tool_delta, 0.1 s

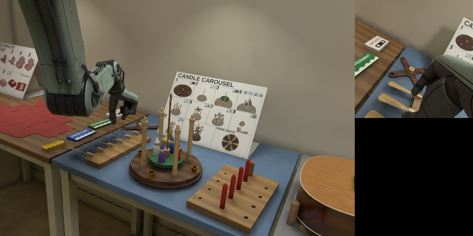R -203 417 1123, -15 98 14, 51 -5 86, 22, tips 19 27 148, 20 85 150, 8 52 89, -13 48 80. Base. Camera 527, 2 34 94, 100 -7 0

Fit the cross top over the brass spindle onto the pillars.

R513504516500502499500t500500500i500499500m500500500r500501500
